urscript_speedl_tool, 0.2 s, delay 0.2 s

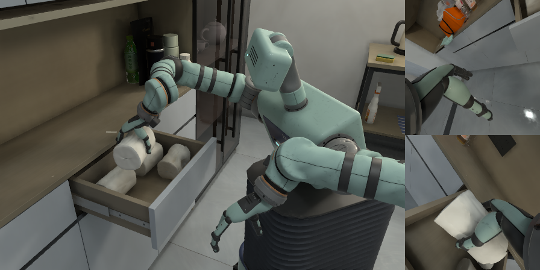R -186 499 791, 7 100 -2, -98 7 19, 63, tips 13 0 104, 18 75 105, 4 76 105. L 79 507 475, 1 100 1, 94 -1 34, 81, tips 13 10 103, 18 -89 104, 3 -89 105. Camera 1367, 1 49 87, 100 -1 0

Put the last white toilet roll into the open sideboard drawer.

speedl(in_tool([0.026, -0.036, 0.145, 0.08, 0.01, 0.42]), a=5) # right
rq_move(68) # right
set_thumb([0.000, 0.000, 0.000]) # right
set_index([0.000, 0.000, 0.000]) # right
set_middle([0.000, 0.000, 0.000]) # right
speedl(in_tool([-0.002, 0.000, 0.001, 0.00, 0.00, 0.00]), a=5) # left
rq_move(0) # left
set_thumb([0.000, 0.000, 0.000]) # left
set_index([0.000, 0.000, 0.000]) # left
set_middle([0.000, 0.000, 0.000]) # left
